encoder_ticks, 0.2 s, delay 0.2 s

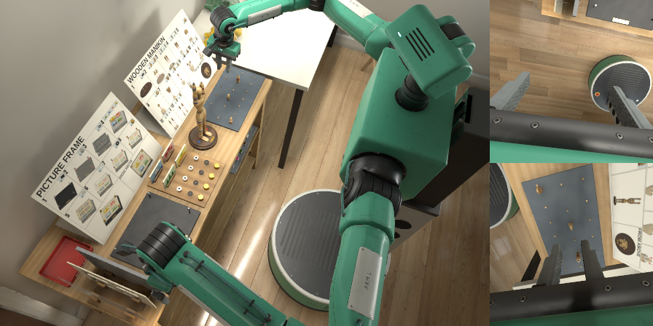R joints 85 39 -85 91 -94 91 145, 642 -208 221, 0 0 -100, 100 -6 0, 27. L joints 12 103 -4 106 105 -94 15, 436 564 366, 0 0 -100, 0 -100 0, 110. Torso joints 650. Base. Camera 245 717 1252, 15 -48 -86, -93 -36 4
3013,2493,1079,3082,977,3084,3696,27,2180,3225,2007,3256,3244,978,2218,110,650,0,0,2048

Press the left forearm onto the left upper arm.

2945,2573,1060,3078,934,3012,3616,27,2179,3225,2008,3256,3243,979,2218,110,650,0,0,2048
